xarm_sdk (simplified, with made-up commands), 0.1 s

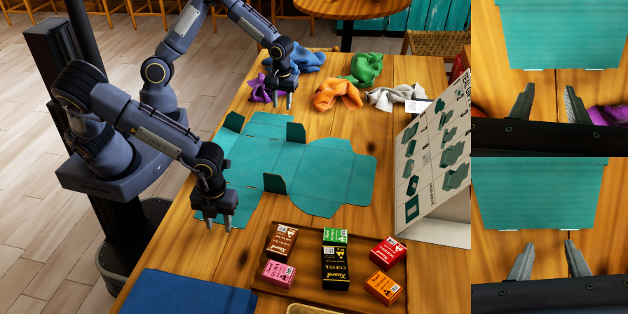R 493 -298 25, 0 1 -100, 100 9 0, 41. L 496 313 27, 0 0 -100, -100 9 0, 40. Base. Camera 842 -902 808, -33 71 -63, 93 35 -9
right.set_servo_cartesian([493.2, -298.0, 24.9, 179.7, -0.3, 95.0])
right.set_gripper_position(319)
left.set_servo_cartesian([495.9, 312.8, 26.6, 180.0, 0.2, -95.0])
left.set_gripper_position(313)
base.move(0.0, 0.0, 0.0)

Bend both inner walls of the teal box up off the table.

right.set_servo_cartesian([493.6, -298.0, 21.6, 179.8, -0.3, 95.0])
right.set_gripper_position(322)
left.set_servo_cartesian([495.9, 312.2, 23.3, 180.0, 0.2, -95.0])
base.move(0.1, 0.1, 0.0)
